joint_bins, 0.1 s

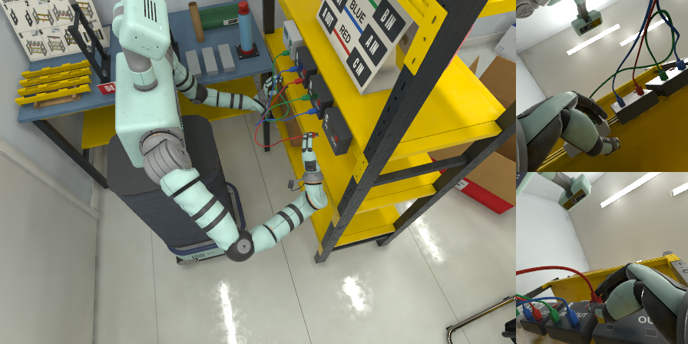R joints 33 54 -35 87 -5 80 23, 486 -186 1058, 32 95 7, -19 -1 98, 8, tips 13 27 104, 17 49 105, 3 47 106. L joints 20 14 -14 68 -21 94 -25, 510 177 949, 82 -33 46, 48 -2 -88, 34, tips 13 -16 104, 18 -62 105, 4 -62 105. Torso joints 245. Base. Camera 229 -717 1829, 8 50 -86, 97 -23 -5

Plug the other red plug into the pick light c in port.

129 128 129 127 128 129 128 0 128 128 128 128 128 128 128 129 128 128 128 128 128 128 128 128 107 128 128 128 128 128 128 128 128 128 128 128 128 128
